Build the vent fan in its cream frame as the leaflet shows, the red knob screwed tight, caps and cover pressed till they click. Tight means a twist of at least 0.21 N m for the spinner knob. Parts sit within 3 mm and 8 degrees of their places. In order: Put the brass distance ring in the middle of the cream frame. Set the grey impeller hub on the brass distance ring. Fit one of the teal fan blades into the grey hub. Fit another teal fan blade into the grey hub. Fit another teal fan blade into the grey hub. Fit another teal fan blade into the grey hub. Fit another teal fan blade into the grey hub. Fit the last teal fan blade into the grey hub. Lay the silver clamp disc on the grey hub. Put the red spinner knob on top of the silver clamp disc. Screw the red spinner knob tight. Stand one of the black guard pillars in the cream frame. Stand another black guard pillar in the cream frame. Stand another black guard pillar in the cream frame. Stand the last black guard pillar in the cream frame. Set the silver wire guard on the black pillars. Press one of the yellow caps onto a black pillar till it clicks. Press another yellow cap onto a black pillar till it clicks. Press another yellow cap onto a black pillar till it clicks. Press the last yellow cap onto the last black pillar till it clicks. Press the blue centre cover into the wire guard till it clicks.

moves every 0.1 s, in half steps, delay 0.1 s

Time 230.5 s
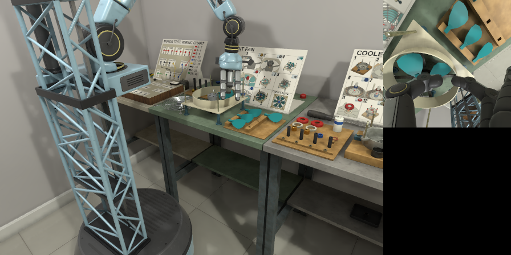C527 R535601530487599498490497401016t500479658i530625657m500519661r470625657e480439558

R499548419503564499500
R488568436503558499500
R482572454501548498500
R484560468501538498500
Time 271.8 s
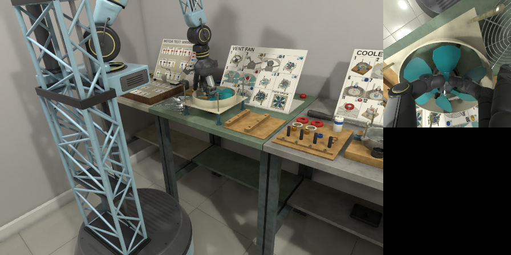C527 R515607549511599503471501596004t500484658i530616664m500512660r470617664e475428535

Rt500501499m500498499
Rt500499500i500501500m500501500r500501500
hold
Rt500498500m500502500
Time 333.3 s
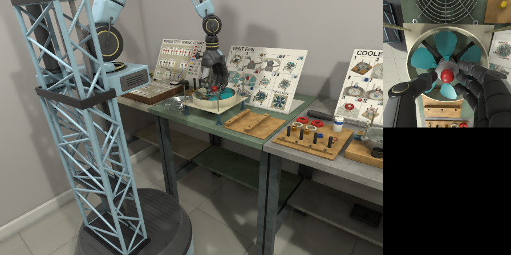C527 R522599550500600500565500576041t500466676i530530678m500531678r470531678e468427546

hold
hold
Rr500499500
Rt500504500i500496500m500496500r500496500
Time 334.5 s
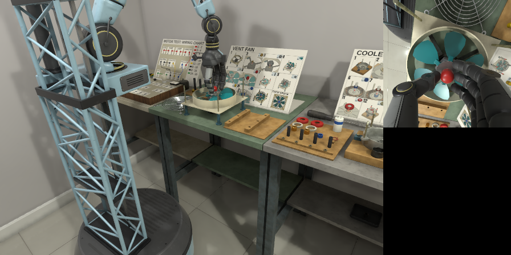C527 R522599550500600500549500587027t500475675i530519677m500525678r470519677e469427544

R501498503500518500500t500523491i500493498m500482495r500493498
R503498504500536500500
R503498504500558500500t500521492
R503498504498580499500t500519492
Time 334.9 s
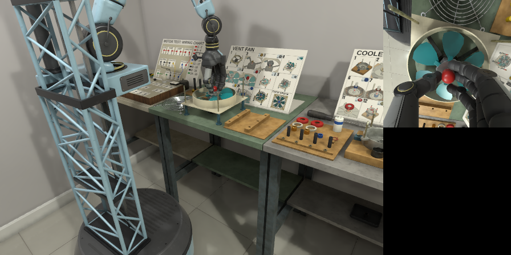C527 R521599550500600500559500580025t500477675i530510674m500526678r470510674e469427544

R503498504498600499500t500517493i500502501m500482495r500501501
R503500504498612499500t500516494m500483495r500502501
R503500502500614500500t500514494i500503501m500484495r500503501
R503500502499614502500t500513495m500485496r500503501e480516560
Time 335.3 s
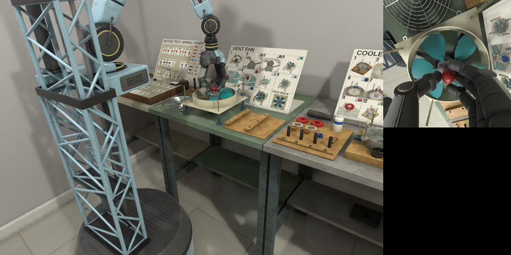C527 R521599550500600500593500537025t500477675i530510674m500526678r470510674e466428552

R503500502499616502500i500502501
R503500502498614499500
R502500501498612499500t500514495
R502500501498610499500
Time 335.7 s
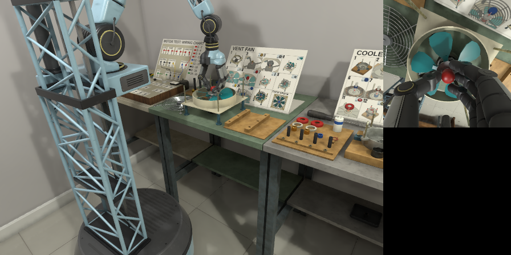C527 R521599551500600500591500459026t500477675i530512675m500526678r470513675e462431563

R500502500499608502500
R500500500500608500500
R498500499498606499500e479530562
R498502499498604499500m500484496r500499500
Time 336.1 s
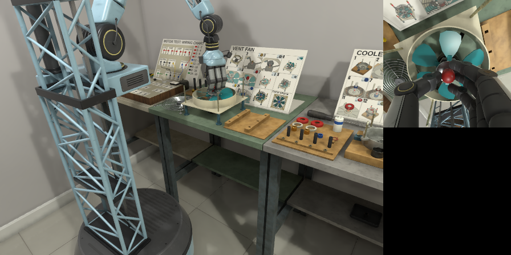C527 R521599551500600500528500404026t500477675i530513676m500526679r470513675e459435574

R498502499499600502500
R497502498500600500500
R496502500500600500500t500513496e480536555
R496502500500598500500
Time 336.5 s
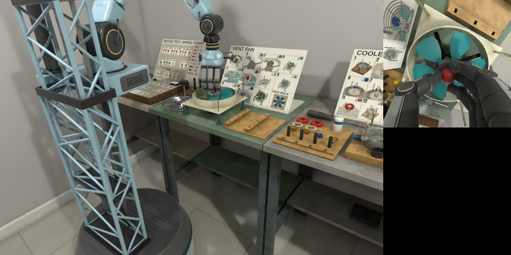C527 R522599551500600500457500410026t500477675i530513676m500526679r470512675e455441585

R496502500499596502500t500512496m500485496r500501501
R495502502499596502500i500501500m500486496
R495502502500590500500t500512496m500487496r500502500
R495502502500576500500t500511496r500501500
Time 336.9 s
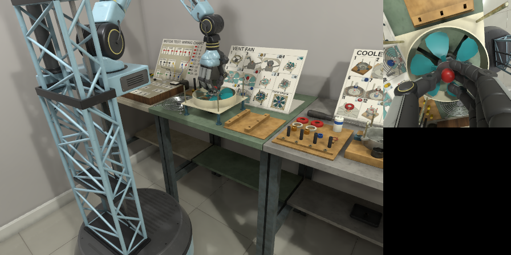C527 R522599551500600500410500457026t500476676i530513676m500526679r470513676e452449596

R494502503500556500500r500501500e488526530
R494502503500530500500
Rt500513496
Rt500514495m500487496
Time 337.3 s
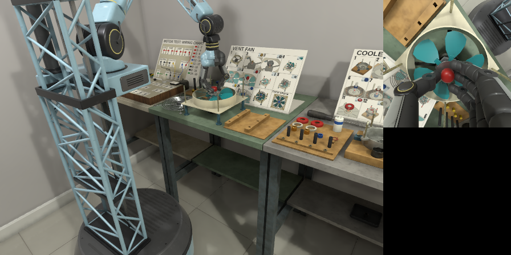C527 R522599551501600500400501497026t500475676i530513676m500525679r470514676e450454601

Rr500499500
Rt500509497m500492498
Rt500501500m500499500r500500499
Rt500499500m500501500r500501500
Ri500501500r500502500
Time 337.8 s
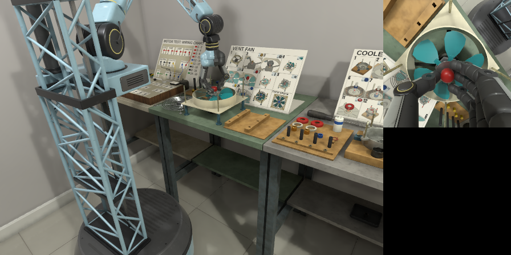C527 R522599551501600500400501498028t500474676i530513676m500525679r470513675e450454601

R496502503499494502500t500500499i500502500m500501500r500502501
R497502501499484502500t500500499i500502500m500502500r500503501
R497502501502468501500t500497499i500505500m500505499r500505500
R497500501502446501500t500493500i500512502m500507500r500512501
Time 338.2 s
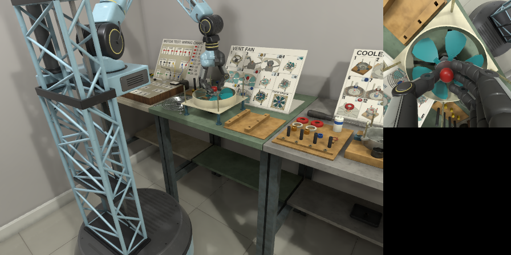C527 R521599551500600500400500490032t500472676i530515676m500527679r470516676e450453601

R501498498500428500500t500492500i500513502m500505500r500513502
R500498500500416500500t500495500i500511502m500501500e511470465
R500500500500410500500t500499500r500506501
R500500500502406501500t500502500
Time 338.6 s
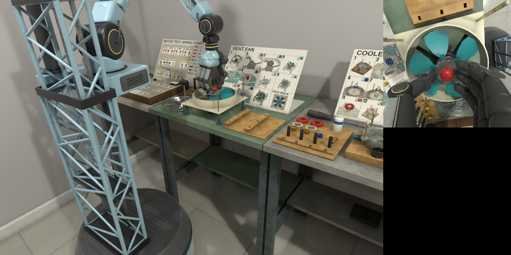C527 R521599551500600500419500442043t500465676i530529678m500532678r470529678e452448595

R500500500502404501500t500502500
R501498498500402500500i500501500e516468451
R501498498500400500500
R501498498502398501500
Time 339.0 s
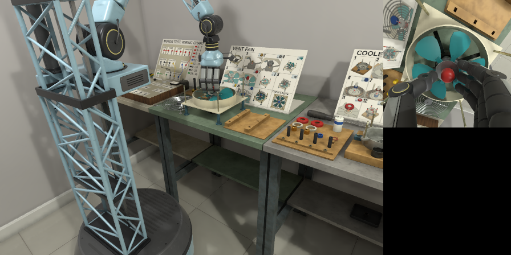C527 R521599551500600500474500403041t500467676i530530678m500532678r470531678e455441585

R501500498502398501500e518474448
R501500498502400501500
R500500500501398498500
R501498498503396499500
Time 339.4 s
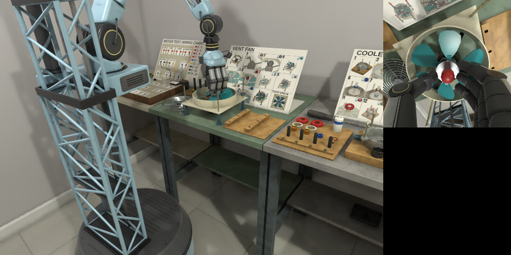C527 R521599551500600500545500411041t500467676i530531678m500532678r470531678e459435574

R501498498502394501500
R500498500500392500500
R500498500500390500500
R501498498502388501500e517486452
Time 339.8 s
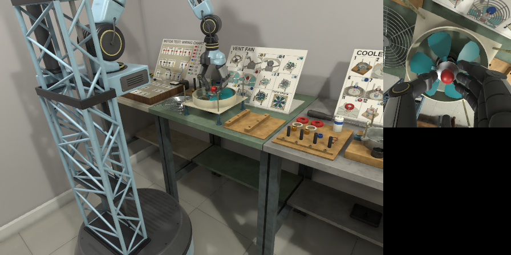C527 R521599551501600500594499467041t500467676i530531678m500532678r470531678e463431562

R501500498502398501500
R500500500502418501500
R500498500500446500500
R501498498500474500500
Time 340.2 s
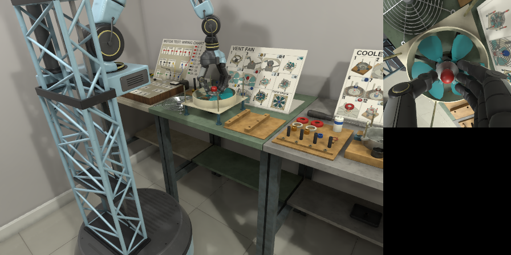C527 R522599550500600500595500532041t500467676i530531678m500532678r470531678e466428554

hold
hold
R500500500
Rt500503500i500497500m500496500r500497500
Rt500506500i500493500m500493500r500493500
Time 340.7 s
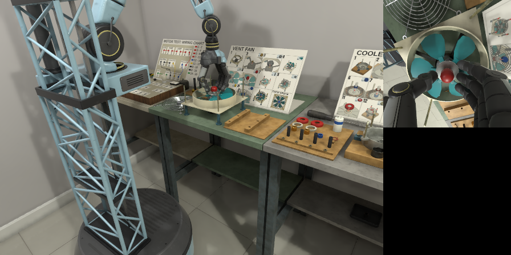C527 R522599550500600500592500538041t500467676i530531678m500532678r470531678e466428552

Rt500509500i500490500m500490500r500490500
Rt500505500i500495500m500494500r500495500
Rt500505500i500495500m500499500r500495500
Rt500507498i500497499m500495498r500497499
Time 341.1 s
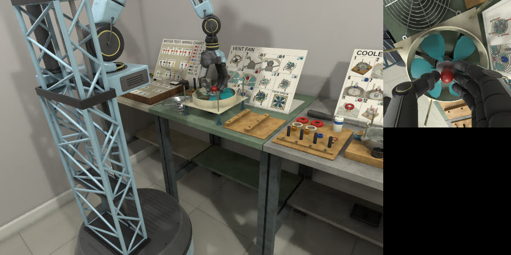C527 R522599550500600500592500538028t500473676i530523678m500525679r470523678e466428552

Rt500517494i500493497m500489496r500492497
Rt500525489i500489495m500484494r500489495
R502500501500504500500t500523490i500491497r500491497
R502500501500514500500t500523490i500493498m500482494r500494498
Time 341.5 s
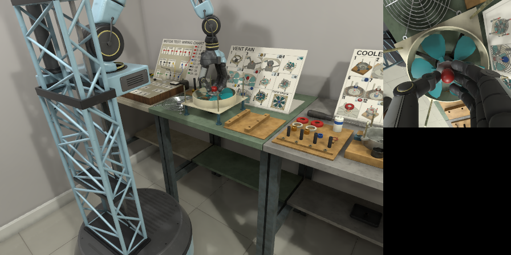C527 R521599550500600500592500538025t500476675i530515675m500525678r470515675e466428552

R503500502500530500500t500522491i500497500m500481494r500497500
R503500502500552500500t500521491
R503500502498574499500t500519493i500501501m500481495r500500501
R503500502498594499500t500518493m500482495r500501501
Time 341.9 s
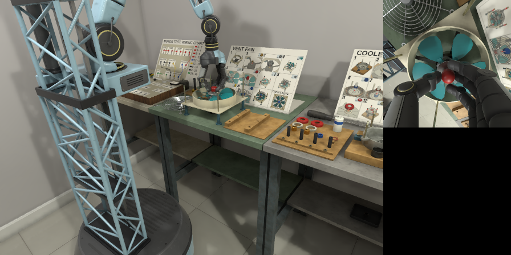C527 R521599550500600500598500519025t500477675i530509674m500526678r470509674e466429554

R503500502500608500500t500516494i500502501m500483495r500502501
R502500501499612502500t500515495i500502501m500484496r500503501
R502500501499610502500t500513495i500503501e481522563
R502502501498608499500m500485496
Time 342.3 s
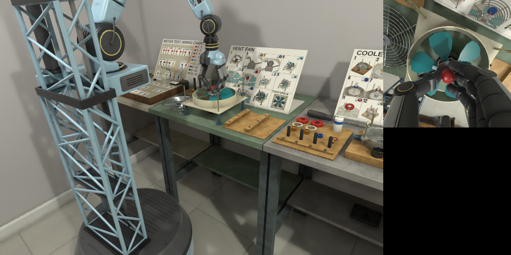C527 R521599551500600500587500450025t500477675i530511675m500526679r470511675e462431563

R500502500498608499500t500512496r500502501
R500502500500608500500t500511496i500502500m500485496
R500502500499606502500
R498502499499604502500r500501500
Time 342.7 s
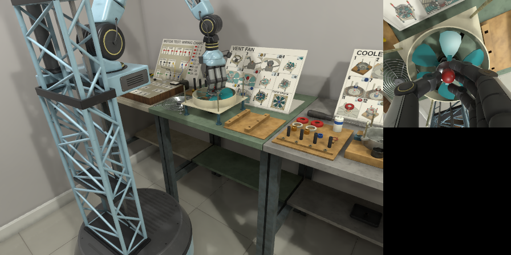C527 R521599551500600500528500404025t500477675i530513675m500526679r470513676e458436575

R498502499498600499500e479534557
R497502498498600499500t500514495i500498500m500484495r500499499
R496502500500600500500r500498499
R496502500500600500500t500515495
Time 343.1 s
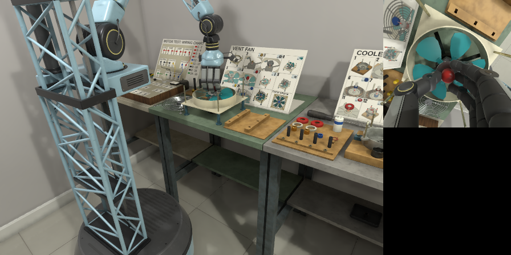C527 R522599551500600500458500409025t500477675i530514675m500526679r470514676e455442586

R496502500500598500500t500514495e482538552
R495502502499596502500
R495502502499590502500
R495502502500578500500
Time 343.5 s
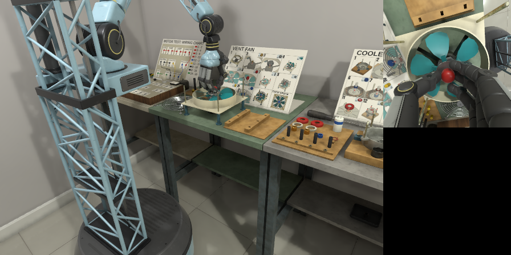C527 R522599551500600500410500457025t500476675i530512675m500525679r470512675e452450596

R493502501500556500500t500513496m500485496r500501501
R493502501500530500500
hold
Rt500513496i500501501m500487496
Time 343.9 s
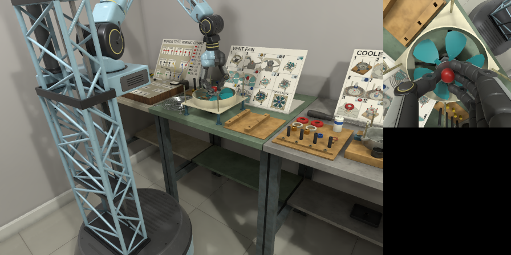C527 R522599551501600500400501497025t500476676i530512675m500525679r470513676e450454601

Rt500512496i500502501r500501500
Rt500507498i500501500m500492498
Rt500501500i500499500m500499500r500499500
Rt500499500i500499499m500501500r500501500
R496502503501498503500i500500499
R496502503501494503500i500501500m500501500r500502500
R496502503500484500500t500500499i500502500m500502500r500502500
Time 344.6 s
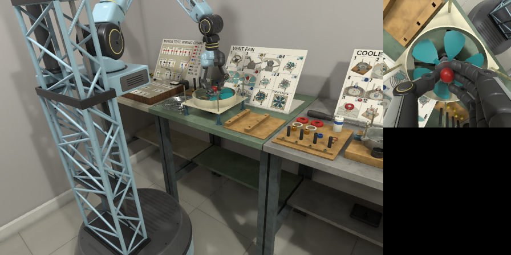C527 R521599551500600500400500497029t500473676i530513675m500525679r470514676e450454601

R497502501500468500500t500497499i500505500m500504500r500504500e502492492
R497500501500446500500t500493499i500513501m500507499r500512501
R498500499502426501500t500492499i500514502r500513501
R498498499502414501500t500495500i500511502m500502499r500511501
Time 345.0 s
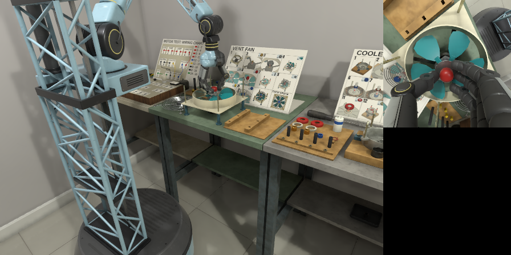C527 R521600551500600500403500476036t500470676i530518675m500529679r470519676e450452599

R501500498500406500500t500499501i500507502r500506501e514468459
R502500501500404500500t500501501m500499500
R500500500500404500500t500502500
R499498497502404501500
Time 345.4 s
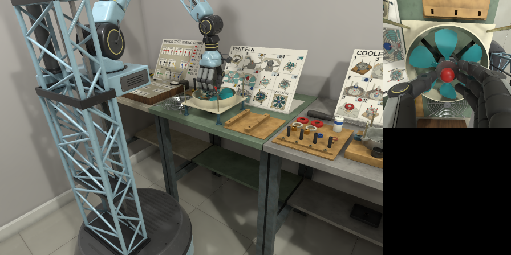C527 R521600551500600500437500422042t500465676i530530678m500532678r470530678e453445590

R499498497502402501500
R500500500500400500500e516472451
R500500500500398500500
R500498500502396501500
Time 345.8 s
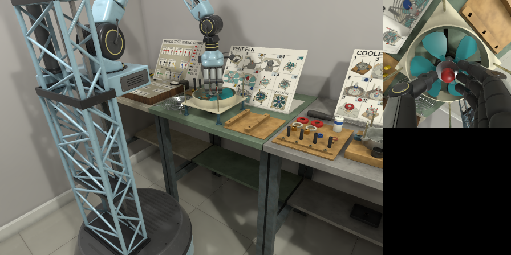C527 R521599551500600500502500400041t500467676i530531678m500531678r470530678e457438579

R501498498502396501500
R502498497502396501500
R500500500502394501500e517482452
R502500501502392501500
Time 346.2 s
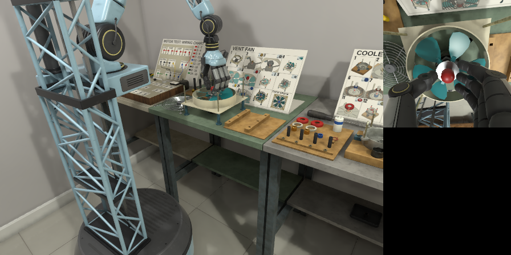C527 R521599551500600500569500428041t500467676i530531678m500531678r470530678e461433568

R500500500500390500500
R501498498500390500500
R501498498502404501500
R501498498502424501500
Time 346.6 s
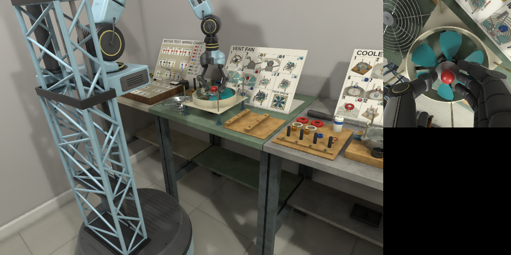C527 R521599551500600499600500498041t500467676i530531678m500531678r470530678e464430558

R500500500502452501500
R500500500500478500500
hold
hold
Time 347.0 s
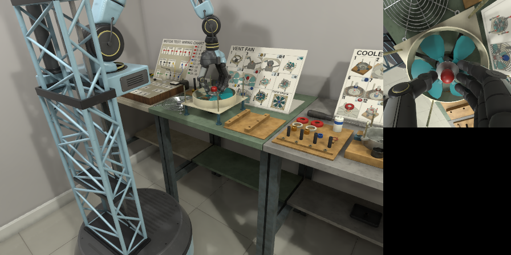C527 R522599550500600500593500536041t500467676i530531678m500531678r470530678e466428553

Ri500499500
Rt500503500i500496500m500497500r500497500
Rt500507500i500493500m500493500r500493500
Rt500510500i500495500m500490500r500490500
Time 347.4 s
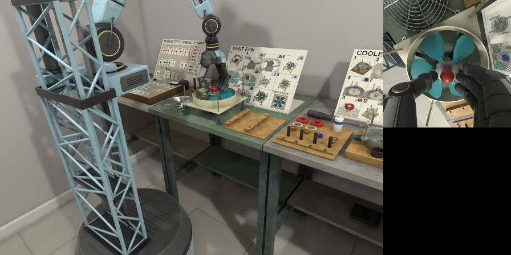C527 R522599550500600500593500535038t500468676i530528678m500530678r470529678e466429553

Rt500505500i500495500m500495500r500495500
Rt500505500i500495500m500501500r500495500
Rt500505498i500498499m500497499r500498499
Rt500514495i500494498m500491497r500494498
